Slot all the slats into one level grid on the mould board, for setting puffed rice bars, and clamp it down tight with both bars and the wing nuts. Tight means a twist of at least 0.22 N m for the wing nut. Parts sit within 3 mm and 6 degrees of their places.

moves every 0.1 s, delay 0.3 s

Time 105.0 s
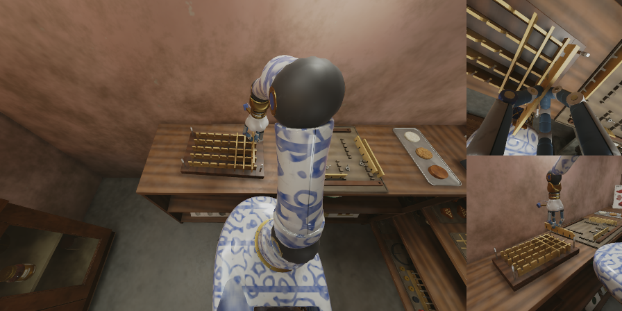C558 R519649363500600499600500494000t500490645i504505645m495505644e522542296 E500557

R474516505
R487515503
R495511501
hold
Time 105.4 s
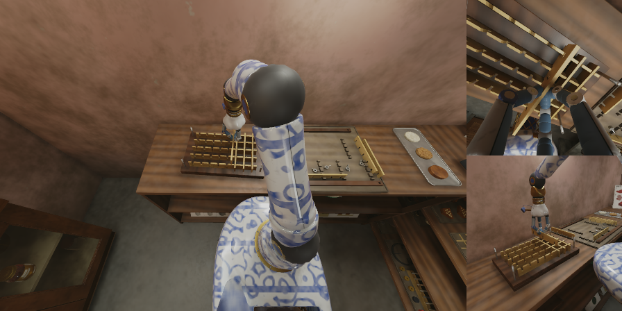C558 R500654368500600499600500492000t500490645i504505645m495505644e514548301 E500557

hold
hold
hold
R499506500
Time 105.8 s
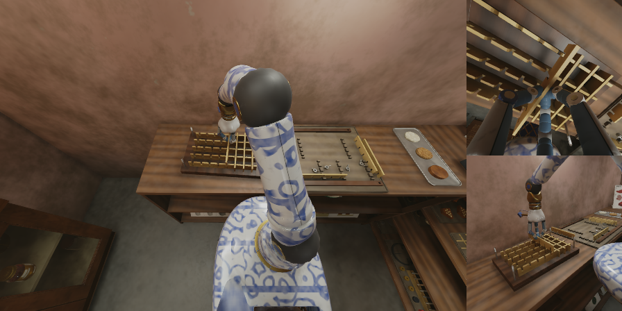C558 R498658368499600499600500492000t500490645i504505645m495505644e513549303 E500557

R498511500499499500500
R499513500
R500510500
R500508499
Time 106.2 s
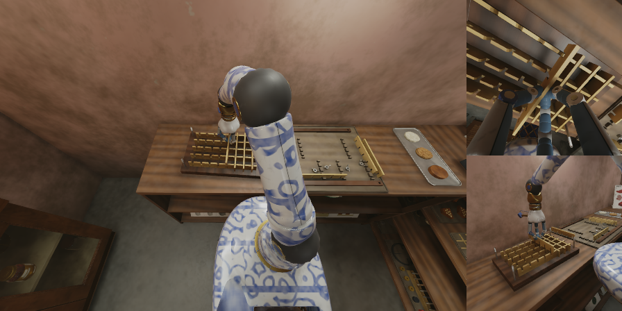C558 R497660368499600499600500492000t500490645i504505645m495505644e513550304 E500557

R500508499
R501508500
R501507500
R500507500
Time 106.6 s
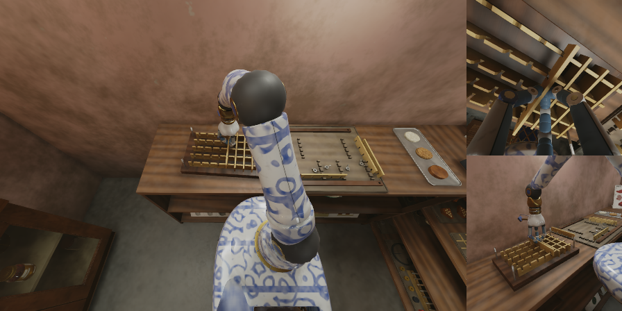C558 R497664368499600498600500493000t500490645i504505645m495505644e512551306 E500557

R500506500
R500505501
R500504500
R500502500
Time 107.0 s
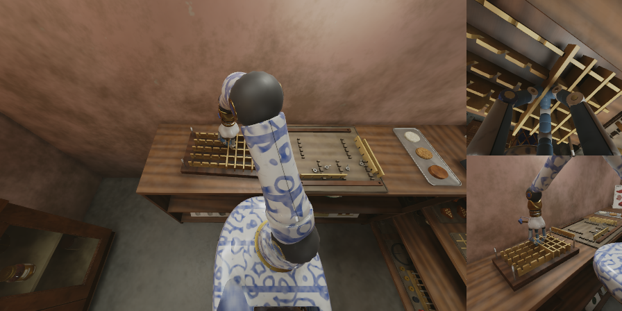C558 R497667368499600498600500493000t500490645i504505645m495505644e511553307 E500557

hold
hold
R500499500t500517490i480487484m519488485
Rt500499500i499500500m501500500
R500499500i501500500m499500500
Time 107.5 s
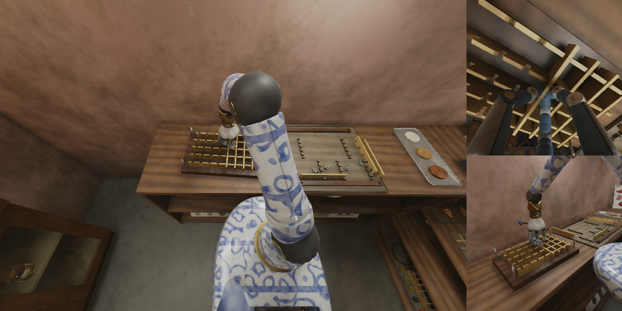C558 R497668368499600498600500493000t500490645i504505645m495505644e511553308 E500557

R500498500t500499500i501501500m499501500
Rt500499499i501500499m499500499
R500496500t500499499i501501499m499501499
R500491500t500495500i507503500m495502501
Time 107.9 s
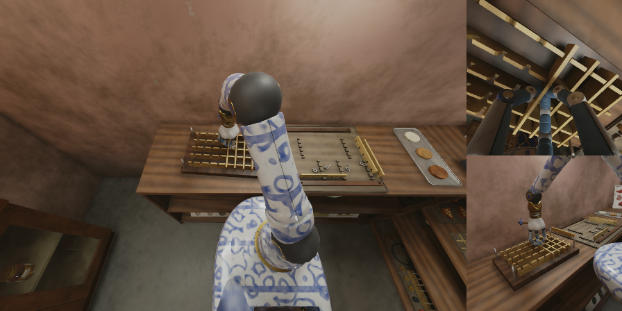C558 R497668368499600498600501493006t500487646i506507646m493507645e511553307 E500557

R501484500t500493500i508502500m494502501
R506477500t500496501i507502501m494502502
R514473502500499500500t500500501i504501501m496501501
R531479504
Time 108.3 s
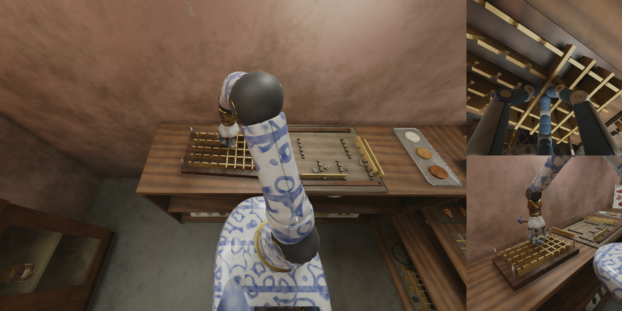C558 R497664368499600499600501493015t500482646i511509646m489508645e512551306 E500557

R547489507500499500500t500501500m498500500
R558496508500499500500i501500500
R562499508
R562500508500499500500
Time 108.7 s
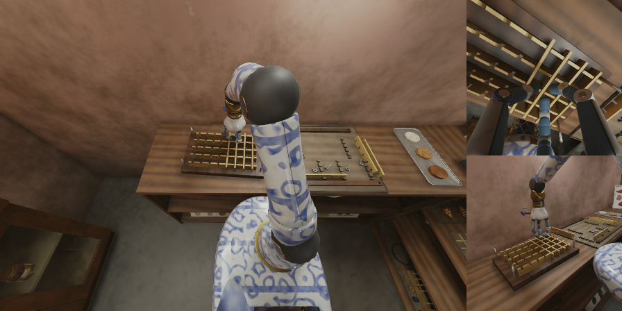C558 R509656370499600499600501494020t500482647i515509646m485509646e518547303 E500557

R562500508
R562501508500498499500
R562502508
R558506508
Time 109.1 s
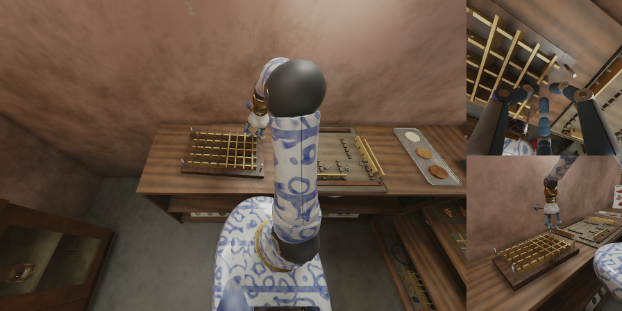C558 R535656373498600499600501495020t500482646i516509646m484509646e529547306 E500557

R552511508501499499500
R539517506
R528521504
R515520502500500500500
